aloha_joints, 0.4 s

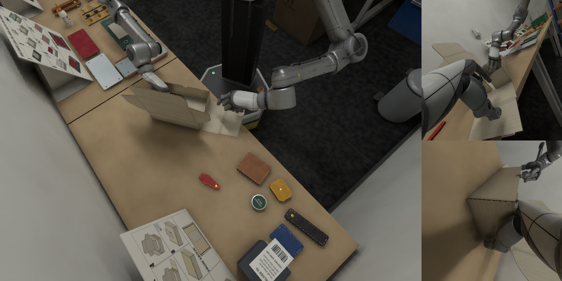R joints 33 50 -64 113 27 -28 -36, 616 -109 824, 74 7 -66, -15 99 -6, 29, tips 15 27 134, 25 73 135, 7 72 135, -11 68 131. L joints 10 50 -20 119 95 -52 -44, 503 183 859, 8 -46 -88, -28 84 -46, 47, tips 12 -8 133, 16 -95 135, 7 -47 80, -11 -43 71. Torso joints 740. Base. Camera 968 371 1654, -34 -22 -91, -44 90 -5
[0.173, 0.867, -0.347, 2.070, 1.661, -0.908, -0.774, 0.45, 0.012, -0.008, 0.133, 0.016, -0.095, 0.135, 0.007, -0.047, 0.080, -0.011, -0.043, 0.071, 0.576, 0.869, -1.113, 1.970, 0.471, -0.496, -0.620, 0.28, 0.015, 0.027, 0.134, 0.025, 0.073, 0.135, 0.007, 0.072, 0.135, -0.011, 0.068, 0.131, 0.740, 0.000, 0.000, 0.000]

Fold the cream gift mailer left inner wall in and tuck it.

[0.057, 0.927, -0.330, 2.100, 1.526, -0.836, -0.749, 0.30, 0.014, -0.018, 0.124, 0.016, -0.084, 0.125, 0.007, -0.047, 0.080, -0.011, -0.043, 0.071, 0.549, 0.857, -1.102, 1.948, 0.437, -0.465, -0.635, 0.28, 0.015, 0.027, 0.134, 0.025, 0.073, 0.135, 0.007, 0.072, 0.135, -0.011, 0.068, 0.131, 0.739, 0.000, 0.000, 0.000]
